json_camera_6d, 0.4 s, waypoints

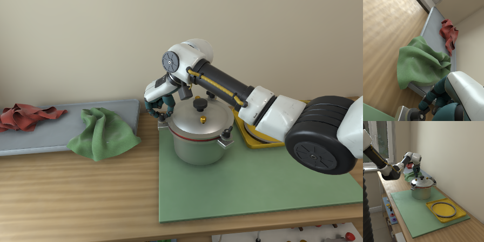R -62 -21 654, 6 63 77, -100 -1 8, 11, tips 11 27 124, 16 64 126, 7 43 74, -10 40 66, -21 39 60. Base. Camera 1321, -5 -78 -62
{"arm": {"position": [-0.062, -0.021, 0.654], "rotation": [-0.062, 0.773, -0.632, -0.996, -0.011, 0.085], "gripper": 0.011, "thumb": [0.011, 0.027, 0.124], "index": [0.016, 0.064, 0.126], "middle": [0.007, 0.043, 0.074], "ring": [-0.010, 0.040, 0.066], "little": [-0.021, 0.039, 0.060]}, "base": [0.000, 0.000, 0.000]}

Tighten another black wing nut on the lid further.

{"arm": {"position": [-0.063, -0.020, 0.655], "rotation": [-0.382, 0.726, -0.573, -0.917, -0.218, 0.334], "gripper": 0.000, "thumb": [0.016, 0.034, 0.123], "index": [0.016, 0.059, 0.124], "middle": [0.007, 0.044, 0.073], "ring": [-0.010, 0.040, 0.065], "little": [-0.021, 0.039, 0.059]}, "base": [0.000, 0.000, 0.000]}
